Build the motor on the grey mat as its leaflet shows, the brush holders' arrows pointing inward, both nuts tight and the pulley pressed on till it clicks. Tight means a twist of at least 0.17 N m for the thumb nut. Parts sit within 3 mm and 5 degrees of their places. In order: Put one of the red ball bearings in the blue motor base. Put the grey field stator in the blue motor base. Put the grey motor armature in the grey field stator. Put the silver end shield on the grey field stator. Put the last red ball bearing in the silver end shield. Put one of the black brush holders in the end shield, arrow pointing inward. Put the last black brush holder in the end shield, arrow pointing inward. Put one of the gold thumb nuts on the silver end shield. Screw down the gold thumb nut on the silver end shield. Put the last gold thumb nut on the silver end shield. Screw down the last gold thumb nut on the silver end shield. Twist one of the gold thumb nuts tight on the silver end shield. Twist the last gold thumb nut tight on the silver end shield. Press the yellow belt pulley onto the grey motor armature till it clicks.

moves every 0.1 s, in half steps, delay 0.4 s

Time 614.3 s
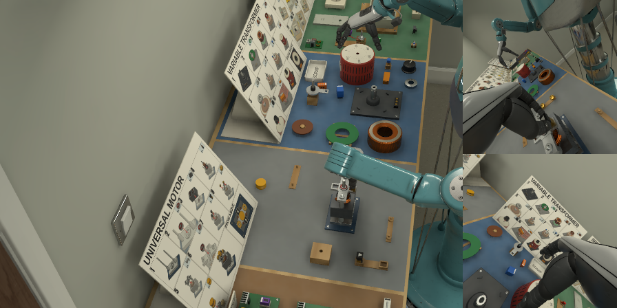C546 R567806652500600500403500526096t515488623i521606624m504606625e653793659 L547818528503600503476504403005t516467624i516439625m507455563e595762465

L501514498
L501498498
hold
hold
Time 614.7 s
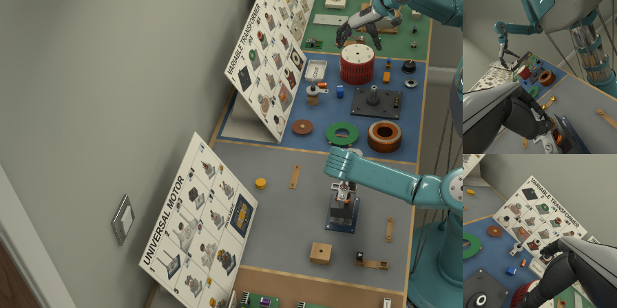C546 R567806652500600500403500526096t515488623i521606624m504606625e653793659 L547819528504600506476507403005t516467624i516440625m507455563e595762466

hold
hold
hold
L500500500
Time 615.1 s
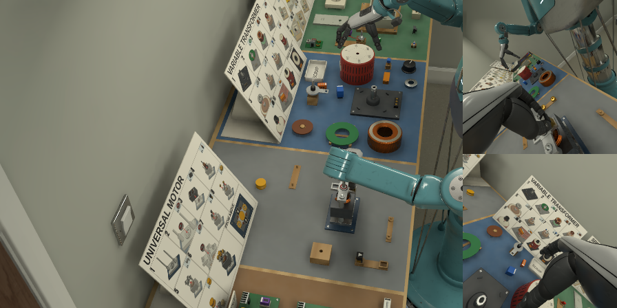C546 R567806652500600500403500526096t515488623i521606624m504606625e653793659 L547819528505600507476507403005t516467624i516440625m507455563e595762466

L502496501499502502500
hold
L502500501500504504500
L502504501500504504500
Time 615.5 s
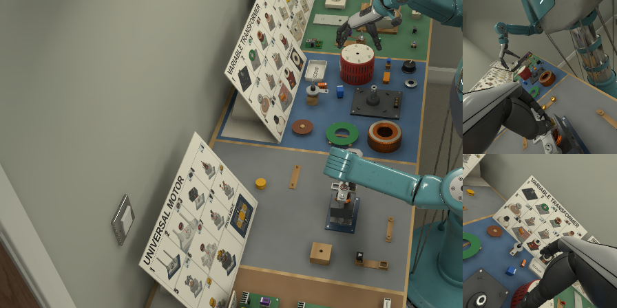C546 R567806652500600500403500526096t515488623i521606624m504606625e653793659 L547819528505600507476507403005t516467624i516440625m507455563e595762466

L500508500
L500510500
L501514498
L501500498500500500500
